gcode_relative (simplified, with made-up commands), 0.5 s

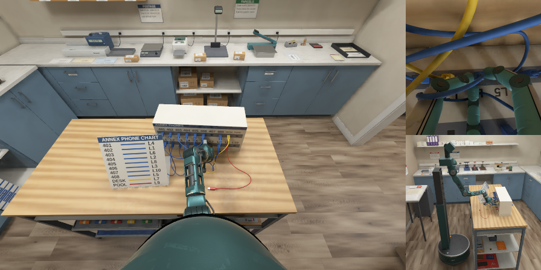R 648 -8 75, 81 2 -59, 31 84 45, 17, tips 0 -7 153, 23 13 154, -14 8 152. Base. Head 0 50. Camera 107 -1 828, 64 0 -77, 0 -100 0

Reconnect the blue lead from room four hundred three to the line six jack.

G91 G1 X-5.7 Y1.3 Z0.1 A0.0 B0.0 C0.0 S14.7
M100 (thumb) 0.0 -7.4 2.2
M100 (index) 0.0 0.0 0.8
M100 (middle) 1.7 -1.3 -0.6
